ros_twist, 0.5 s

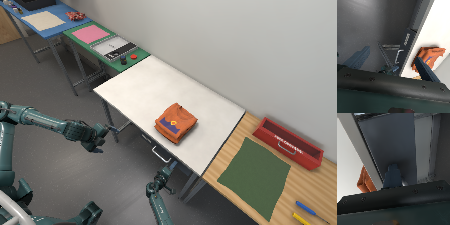R 648 -104 741, 96 3 -26, -26 0 -97, 0. L 452 182 936, 45 -9 -89, 89 -1 46, 110. Base. Camera 297 -231 1690, 51 33 -80, 63 -77 9

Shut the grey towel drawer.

right_twist: {linear: {x: 0.024, y: -0.001, z: 0.000}, angular: {x: 0.00, y: 0.01, z: -0.01}}
right_gripper: {position: 0.000}
left_twist: {linear: {x: 0.000, y: 0.000, z: 0.000}, angular: {x: 0.00, y: 0.00, z: 0.00}}
left_gripper: {position: 0.110}
cmd_vel: {linear: {x: 0.000, y: 0.000}, angular: {z: 0.000}}
